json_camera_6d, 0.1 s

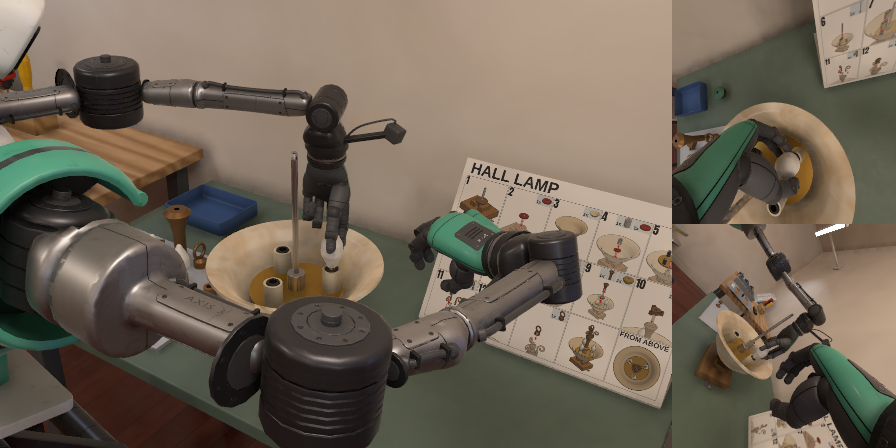R 132 62 971, -11 44 89, -62 -73 29, 28, tips 15 25 124, 24 68 125, 6 69 125, -10 40 66, -21 39 60. L -6 33 1168, -9 99 -5, -9 -6 -99, 35, tips 15 -22 125, 24 -72 126, 6 -72 125, -10 -41 66, -21 -39 60. Base. Camera 1504, 1 -88 -47
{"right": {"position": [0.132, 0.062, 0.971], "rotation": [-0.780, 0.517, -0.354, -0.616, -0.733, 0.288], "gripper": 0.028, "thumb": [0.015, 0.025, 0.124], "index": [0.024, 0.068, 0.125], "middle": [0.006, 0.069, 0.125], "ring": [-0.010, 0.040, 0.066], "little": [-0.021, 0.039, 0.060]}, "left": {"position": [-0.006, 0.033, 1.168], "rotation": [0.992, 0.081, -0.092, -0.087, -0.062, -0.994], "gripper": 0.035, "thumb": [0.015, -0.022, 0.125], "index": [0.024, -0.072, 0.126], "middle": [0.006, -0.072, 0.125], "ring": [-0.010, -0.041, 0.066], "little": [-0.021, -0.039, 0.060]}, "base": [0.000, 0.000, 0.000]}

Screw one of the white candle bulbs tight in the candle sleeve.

{"right": {"position": [0.132, 0.062, 0.971], "rotation": [-0.780, 0.517, -0.354, -0.616, -0.733, 0.288], "gripper": 0.028, "thumb": [0.015, 0.025, 0.124], "index": [0.024, 0.067, 0.125], "middle": [0.006, 0.069, 0.125], "ring": [-0.010, 0.040, 0.066], "little": [-0.021, 0.039, 0.060]}, "left": {"position": [-0.005, 0.033, 1.168], "rotation": [0.880, 0.237, -0.412, -0.416, -0.034, -0.909], "gripper": 0.019, "thumb": [0.015, -0.026, 0.124], "index": [0.024, -0.070, 0.126], "middle": [0.006, -0.071, 0.125], "ring": [-0.010, -0.041, 0.066], "little": [-0.021, -0.039, 0.060]}, "base": [0.000, 0.000, 0.000]}
